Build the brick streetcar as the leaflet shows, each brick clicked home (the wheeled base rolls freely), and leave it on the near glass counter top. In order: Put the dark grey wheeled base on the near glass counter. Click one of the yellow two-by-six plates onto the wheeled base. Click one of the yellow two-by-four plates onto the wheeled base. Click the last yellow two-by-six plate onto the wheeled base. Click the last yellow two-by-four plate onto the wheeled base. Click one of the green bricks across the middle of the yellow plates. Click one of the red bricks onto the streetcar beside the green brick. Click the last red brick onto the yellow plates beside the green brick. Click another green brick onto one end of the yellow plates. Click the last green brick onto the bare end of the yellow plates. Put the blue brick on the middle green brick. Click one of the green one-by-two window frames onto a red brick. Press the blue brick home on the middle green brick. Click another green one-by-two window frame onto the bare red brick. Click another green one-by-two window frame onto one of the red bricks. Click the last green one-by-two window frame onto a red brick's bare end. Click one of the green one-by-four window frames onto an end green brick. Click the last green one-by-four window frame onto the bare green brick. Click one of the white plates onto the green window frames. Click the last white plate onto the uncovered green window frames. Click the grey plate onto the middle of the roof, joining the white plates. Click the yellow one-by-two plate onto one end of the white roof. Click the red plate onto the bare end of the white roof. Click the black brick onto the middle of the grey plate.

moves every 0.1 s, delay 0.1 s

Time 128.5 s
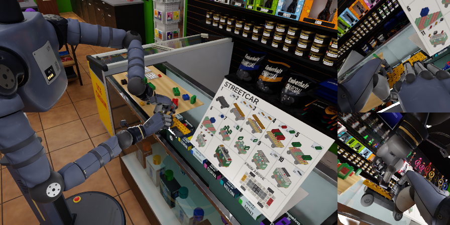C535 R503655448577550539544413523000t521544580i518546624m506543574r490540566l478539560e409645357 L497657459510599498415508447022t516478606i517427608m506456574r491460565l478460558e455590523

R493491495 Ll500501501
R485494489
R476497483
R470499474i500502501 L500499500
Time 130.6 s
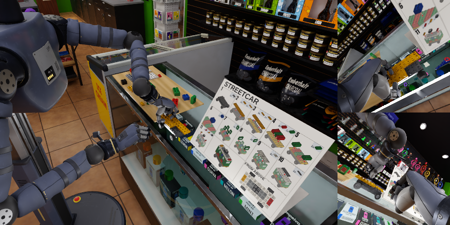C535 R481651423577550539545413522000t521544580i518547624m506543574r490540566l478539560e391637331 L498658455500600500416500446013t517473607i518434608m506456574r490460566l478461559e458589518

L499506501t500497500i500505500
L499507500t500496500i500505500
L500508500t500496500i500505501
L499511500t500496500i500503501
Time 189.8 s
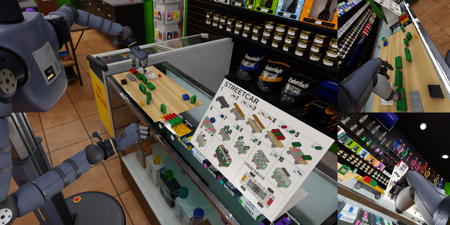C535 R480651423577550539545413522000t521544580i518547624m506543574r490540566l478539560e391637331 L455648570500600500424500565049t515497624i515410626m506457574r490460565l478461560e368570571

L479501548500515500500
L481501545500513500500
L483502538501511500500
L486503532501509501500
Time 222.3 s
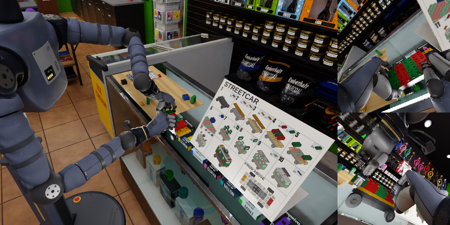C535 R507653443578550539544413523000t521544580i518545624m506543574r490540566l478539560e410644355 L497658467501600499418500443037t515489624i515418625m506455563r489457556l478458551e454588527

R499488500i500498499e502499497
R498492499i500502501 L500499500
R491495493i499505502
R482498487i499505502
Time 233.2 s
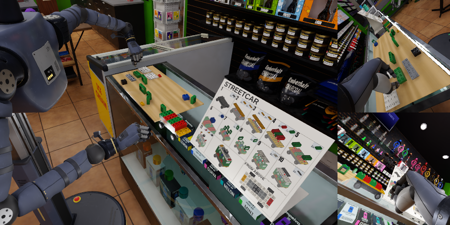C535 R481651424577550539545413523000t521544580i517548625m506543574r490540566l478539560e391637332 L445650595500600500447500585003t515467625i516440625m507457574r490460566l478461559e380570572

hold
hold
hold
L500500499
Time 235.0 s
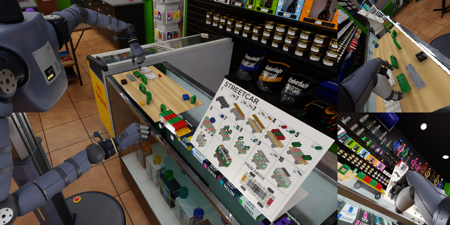C535 R481651424577550539545413523000t521544580i517548625m506543574r490540566l478539560e391637332 L449650588500600500446500584049t515497625i515410625m506457574r490460566l478461559e379570572

L500521500
L500526500
L500525501
L499520500
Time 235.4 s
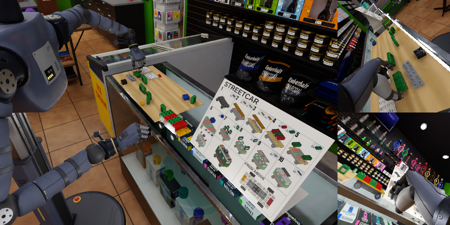C535 R481651424577550539545413523000t521544580i517548625m506543574r490540566l478539560e391637332 L449659588500600500446500584049t515497625i515410625m506457574r490460566l478461559e383571572

L499514500
hold
L500502500
hold
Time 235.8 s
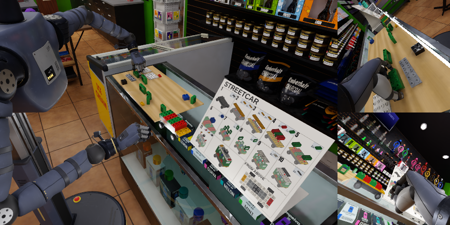C535 R481651424577550539545413523000t521544580i517548625m506543574r490540566l478539560e391637332 L449664588500600500446500584049t515497625i515410625m506457574r490460566l478461559e387572572

hold
Lt500498500i500504500
Lt500491500i500505500
Li500505500
Lt500497500i500505500
Lt500502500i500502500
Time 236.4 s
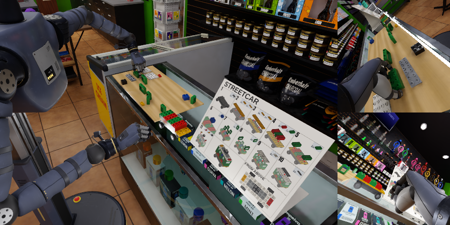C535 R481651424577550539545413523000t521544580i517548625m506543574r490540566l478539560e391637332 L449664588500600500446500584040t515491625i515414625m506457574r490460566l478461559e388572572

Lt501485499i501517499m500500499r500500499l501500499
Lt502467494i503532494m500500497r500500497l501500497
Lt504455488i505542488
Lt503460490i504539490m500500497r500500497l501500497
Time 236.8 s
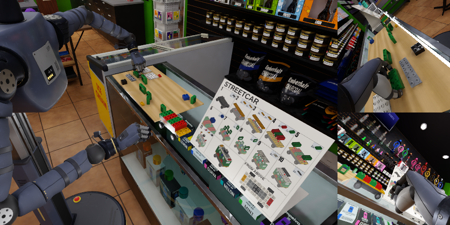C535 R481651424577550539545413523000t521544580i517548625m506543574r490540566l478539560e391637332 L449664588500600500446500584038t515490625i515417625m507457573r490460565l479461558e388572572

Lt503464492i503537491m500500497r500500497
Lt503470494i501531493m500500497l501499498
Lt502478496i501524496m500500497r500500497l500500498
L500499500t502484498i500517498m500500497l500500498
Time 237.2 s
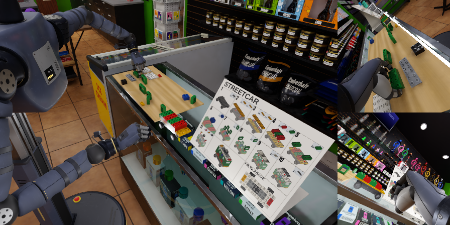C535 R481651424577550539545413523000t521544580i517548625m506543574r490540566l478539560e391637332 L449664588500600500446500584037t515489625i516417626m507457569r490460561l479461555e388572572

L500497500t501488499i500513499m500500497r500499497l500500498
L500493499t501491500i501509500m500500497l500499498
L500487499t500493500i501507500m500499498
L500481500t500490499i501509499r500498499l500499500
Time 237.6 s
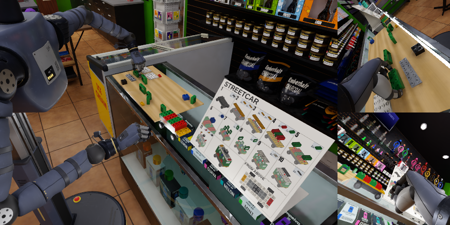C535 R481651424577550539545413523000t521544580i517548625m506543574r490540566l478539560e391637332 L449663588500600500446500584039t516491625i515417625m507457565r490459558l479460552e386572572

L500476500t500483498i501515498m500499500
L500475500t501474496i502524496
L500483500t501473496i502526496l500499500
Lt502477497i502523497m500500499l500499499
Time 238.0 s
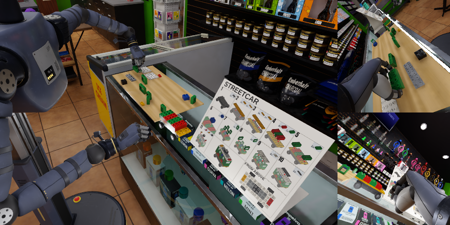C535 R481651424577550539545413523000t521544580i517548625m506543574r490540566l478539560e391637332 L449653588500600500446500584039t515490624i515417625m507455564r490458557l478459552e381570572

L500500499499500500500t502481498i502520498r500499499
Lt501483499i501517499
L500500500t501485499i501515499
L501498499t500486499i501514499
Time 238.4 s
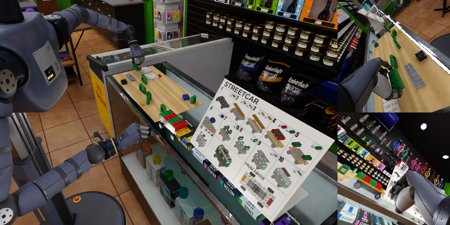C535 R481651424577550539545413523000t521544580i517548625m506543574r490540566l478539560e391637332 L449652588500600500446500584039t515490624i515417625m507455563r490457556l478458551e380570572

L503491492500498500500
L507485484500496500500t500487499i501513499
L512486473500493500500
L516491464500491500500
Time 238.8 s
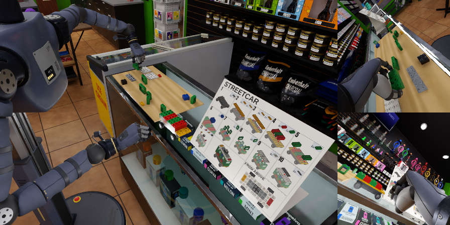C535 R481651424577550539545413523000t521544580i517548625m506543574r490540566l478539560e391637332 L451649585500600499443500582039t515490624i515417625m507455563r490457556l478458551e377570572

L519495457500490500500
L521498453500488500500
L522499451500487499500e497501499
L522498451500486499500e501501499
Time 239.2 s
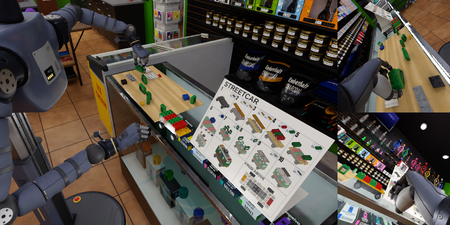C535 R481651424577550539545413523000t521544580i517548625m506543574r490540566l478539560e391637332 L458646567499600500432500573039t515490624i515417625m507455563r490457556l478458551e374569572

L522498451500485500500e508500501
L522498451500484500500e514500501
L521499452500484500500
L521499453499484500500
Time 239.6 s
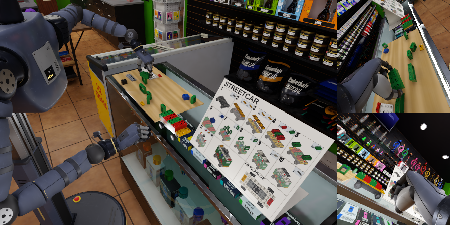C535 R481651424577550539545413523000t521544580i517548625m506543574r490540566l478539560e391637332 L468646547499600501418499557039t515490624i515417625m507455563r490457556l478458551e377569572

L521499453499484500500
L521499453500484500500
L521499453500483500500
L522499453500482500500
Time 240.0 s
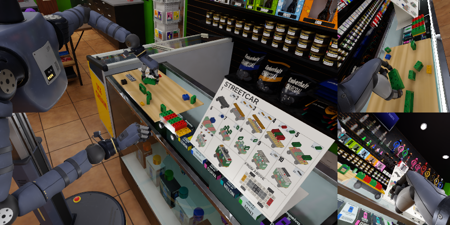C535 R481651424578550539545413523000t521544580i517548625m506543574r490540566l478539560e391637332 L477646526499600500407499536039t515490624i515417625m507455563r490457556l478458551e389571572

L523498452500482499500e553506489
L523498451500482499500
L523498452500482500500
L522499451500482500500
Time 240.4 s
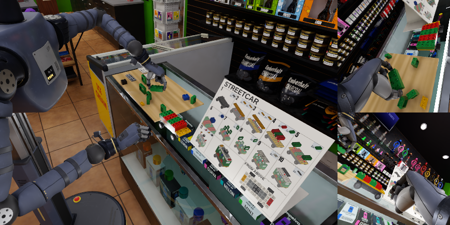C535 R481651424578550539545413523000t521544580i517548625m506543574r490540566l478539560e391637332 L486645506499600500401499511039t515490624i515417625m507455563r490457556l478458551e411574567

L522499452500483500500
L522499452500483500500
L521499451500484500500e553509453
L521499451500485500500e548507450
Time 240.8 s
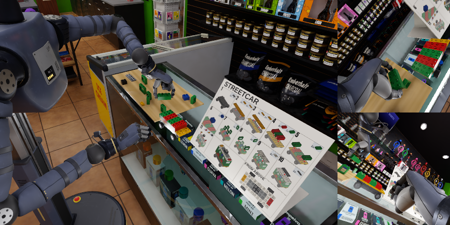C535 R481651424578550538545413523000t521544580i517548625m506543574r490540566l478539560e391637332 L496645485499600499401499486039t515490624i515417625m507455563r490457556l478458551e435579553

L522499452500485500500e542508447
L521499451500485500500e537508444
L521499451500487500500e531506444
L522499452500488500500
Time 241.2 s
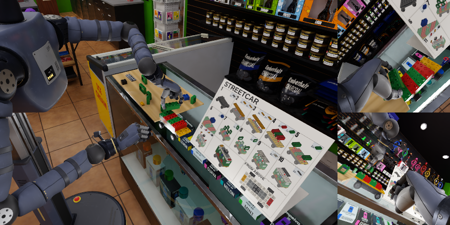C535 R481651424577550539545413523000t521544580i517548625m506543574r490540566l478539560e391637332 L505644464499600499407499464039t515490624i515417625m507455563r490457556l478458551e453583531

L520502456500489500500
L518505460500490500500
L514511469500492500500
L509517478500495499500
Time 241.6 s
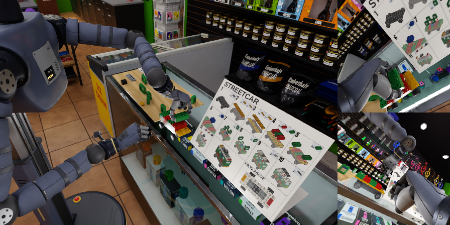C535 R481652424577550539545413523000t521544580i517548625m506543574r490540566l478539560e391637332 L513645445498600499414498449039t515490624i515417625m507455563r490457556l478458551e462586507

L505519488500497499500e501507481
L503517495
L501510500
hold
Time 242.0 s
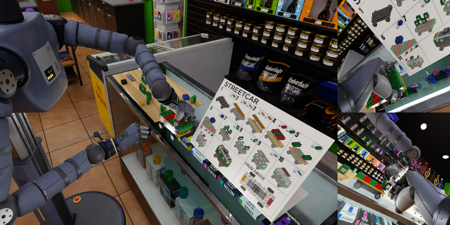C535 R481652424577550539545413523000t521544580i517548625m506543574r490540566l478539560e391637332 L516653438498600499417498444039t515490624i515417625m507455563r490457556l478458551e463589497

hold
Lt499488499i502513499
hold
hold
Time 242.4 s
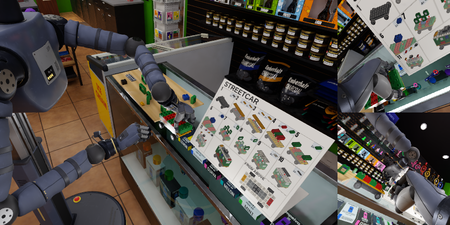C535 R481651424577550539545413523000t521544580i517548625m506543574r490540566l478539560e391637332 L516654438499600499417498444039t515490624i515417625m507455563r490457556l478458551e463590497

hold
L501500501
Lt502487499
hold
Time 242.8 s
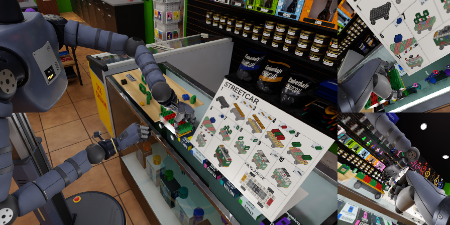C535 R481651424577550539545413523000t521544580i517548625m506543574r490540566l478539560e391637332 L516654439499600499417498444039t513490624i516417626m507455563r490457556l478458551e463590498

hold
L498501501501498499500
L497502502501497499500
L496502502
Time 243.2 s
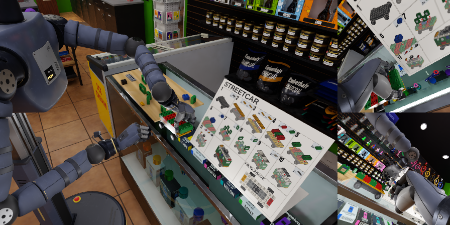C535 R481651424577550539545413523000t521544580i517548625m506543574r490540566l478539560e391637332 L516654439499600499418499443039t514490624i516417626m507455563r490457556l478458551e463590497

L497502502
L499503502
L500503501
L500502500
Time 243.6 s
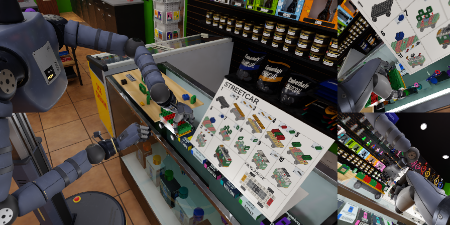C535 R481651424577550539545413523000t521544580i517548625m506543574r490540566l478539560e391637332 L515655440500600500418500442039t514490624i516417626m507455563r490457556l478458551e462591498

L500502500
hold
L499501500
hold
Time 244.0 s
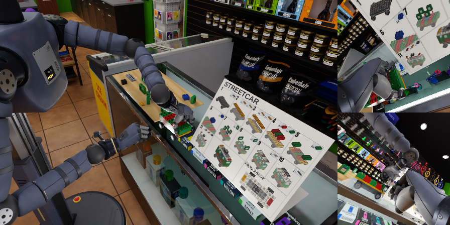C535 R481651424577550539545413523000t521544580i517548625m506543574r490540566l478539560e391637332 L515655440500600500418500442039t514491624i516417625m507455563r490457556l478458551e462591498

Lt503487499i500512499
L500500500
R500499503 Lt503482498i500517498
R502498515 Lt503470495i502529494m500500501r500501501l501500501
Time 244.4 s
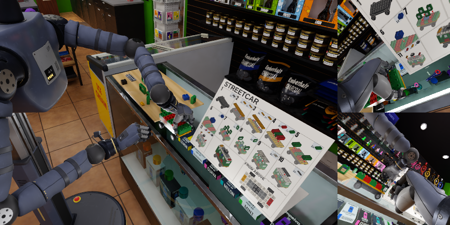C535 R481651424577550539545413523000t521544580i517548625m506543574r490540566l478539560e391637332 L515656440500600500418500442039t515490624i515417625m507455563r490457556l478458551e462591498

R505497527 Lt504461491i504537490
R508497537 Li504538490r499500500
R511496542500501500500 Lt503460490m500499499l500500499
R515496542
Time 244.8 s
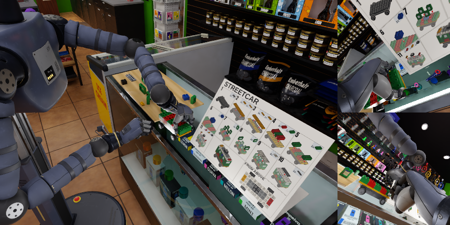C535 R483651434577550539545413523000t521544580i517548625m506543574r490540566l478539560e393642341 L515656440500600500418500442038t515490624i515418625m507455564r490457557l479458552e462591498

R518497539500501500500 Lr500500499
R520499533
R521500526
R520501519
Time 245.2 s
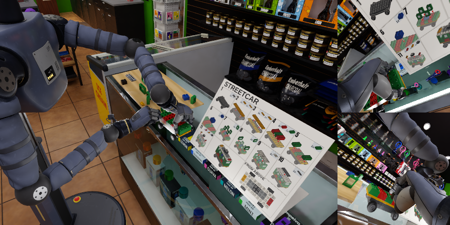C535 R491649450578550537545413522000t521544580i517548625m506543574r490540566l478539560e399648359 L515656440500600500418499442038t515489624i513418625m507455563r490457556l478458551e462591498

R516502513
R509506507 Lt502461490i506538490
R502510502
R499511500
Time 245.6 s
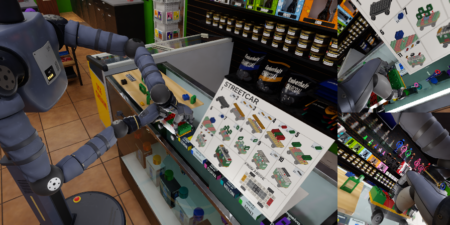C535 R498651457578550538545413522000t521544580i517548625m506543574r490540566l478539560e405648366 L515656440500600500418499442038t515489624i513418625m507455563r490457556l478458551e462591498

R499509499
R500508499 L500501500
R501508499 L500503500
R501507500i501495499 L500505500
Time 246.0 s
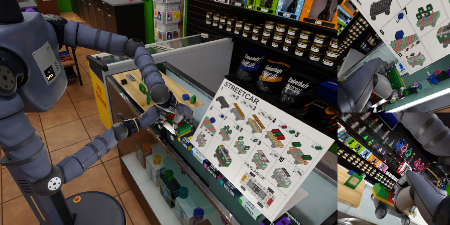C535 R497654457578549538544413522000t521544580i517552626m506543574r490540566l478539560e405648366 L515656440500600500418500442038t515489624i513418625m507455563r490457556l478458551e462591498

L500508500
Ri501494498 L500510501t501461491
Ri501491497 L499513501
Ri502490497 L499515502
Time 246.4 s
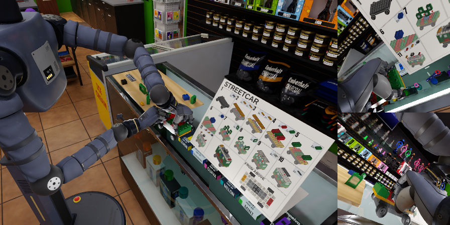C535 R497654457578549538544413521000t521544580i516554626m506543574r490540566l478539560e405648365 L515656440501600500418500442038t515489624i513417625m507455563r490457556l478458551e462592498

Ri502488496 L500517502t503461490
hold
Ri501490497 L500513501
L500510501
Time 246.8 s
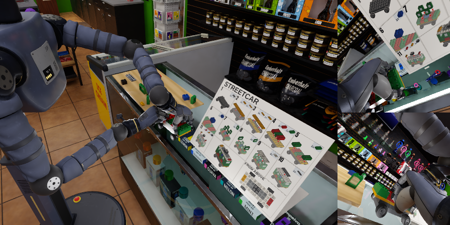C535 R497654457579549538544413521000t521544580i516553626m506543574r490540566l478539560e406648366 L515657440501600499419501442038t515489624i513417625m507455563r490457556l478458551e462593498

Ri502489496 L500507500
Ri502488496 L501504500
R502506499 L501502500
R502503499
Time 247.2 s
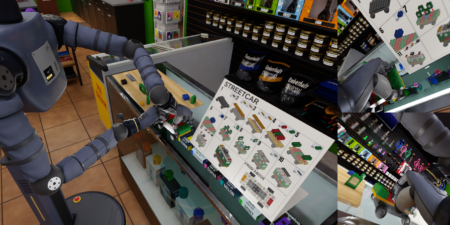C535 R497654457579549538544413521000t521544580i517550625m506543574r490540566l478539560e406648366 L515657440500600500419500442038t515489624i513417625m507455563r490457556l478458551e462592498

R502498500i502490496
R502492500
R501489500
R500489500i501496498
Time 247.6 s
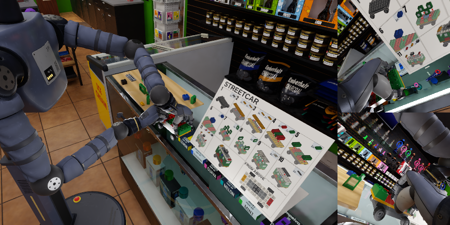C535 R498652456578550538545413522000t521544580i518542622m506543574r490540566l478539560e405648366 L515657440500600500418500442038t515489624i513417625m507455563r490457556l478458551e462592498

R498492498i499502501
R489496492i499505502e493500489
R479499483i499505502e485499479
R474501474i499504502e479497470 L500502500
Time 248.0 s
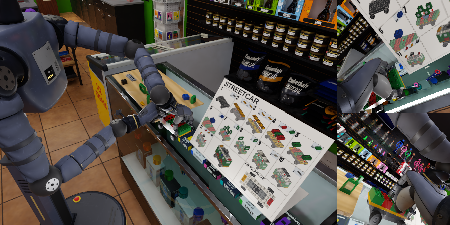C535 R496648455578550538545413522000t521544580i518543623m506543574r490540566l478539560e403648364 L515657440500600500418500442038t515489624i513418625m507455563r490457556l478458551e462592498

R473502467i499504501
R477503461500499500500
R483504459
R490505461i500502501
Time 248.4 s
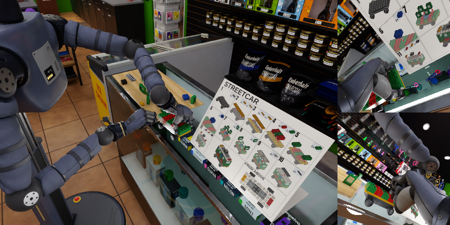C535 R484649442578550538545414522000t521544580i518545624m506543574r490540566l478539560e394645349 L515657440500600500418500442038t515489624i513417625m507455563r490457556l478458551e462592498

R495505465i500502501
R498504472500499500500
R499504479
R500502488
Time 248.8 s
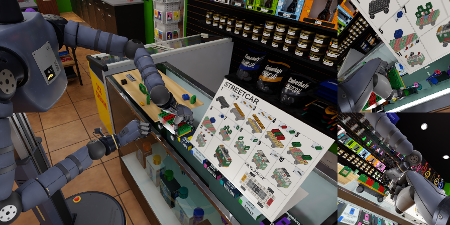C535 R481651427577550539545414523000t521544580i518547624m506543574r490540566l478539560e390639335 L515657440500600500418500442038t515489624i513417625m507455563r490457556l478458551e462592498

hold
hold
hold
hold
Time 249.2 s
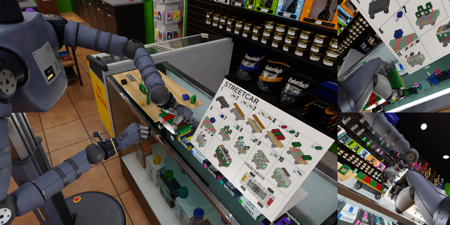C535 R481651424577550539545413523000t521544580i518547624m506543574r490540566l478539560e390638333 L515657440500600500418500442038t515489624i513417625m507455563r490457556l478458551e462592498

hold
R501501500
hold
R501500501
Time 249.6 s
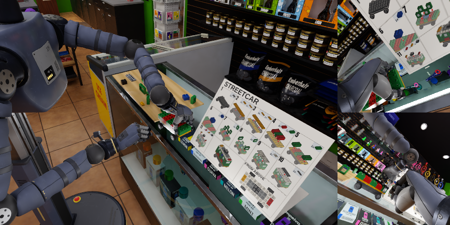C535 R481651424577550539545414523000t521544580i518547624m506543574r490540566l478539560e390638333 L515657440500600500418500442038t515489624i513417625m507455563r490457556l478458551e462592498

hold
hold
Lt502472495i505528495
Lt500492500i501508500
Lt500501500i500499500
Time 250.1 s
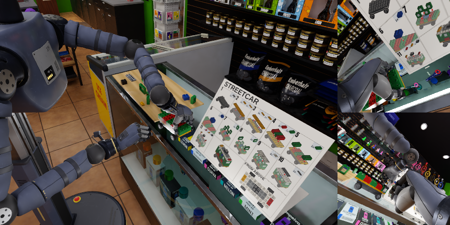C535 R481651424577550539545413523000t521544580i518547624m506543574r490540566l478539560e390638333 L515657440500600500418500442038t515489624i513417625m507455563r490457556l478458551e462592498

Lt500502500i499498500
L500502500500500500500t500503500i499497500
Lt500504500i500496500m500500501
L500500500t500508499i501492500m500501505r500502504l500501501
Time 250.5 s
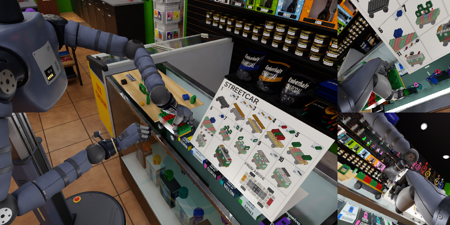C535 R481652424577550539545414523000t521544580i518547624m506543574r490540566l478539560e390638333 L515657440500600500419500442043t515492624i513414625m507455563r490457556l478458551e462592498

Lt500505500i502496500m500500506r500501504l501502505
Lt500502500m500500506r500500505l500501504
Lt500499500i501501500m500501505r500501505l500501503
Lt500498500m500501504r500501505l500501504
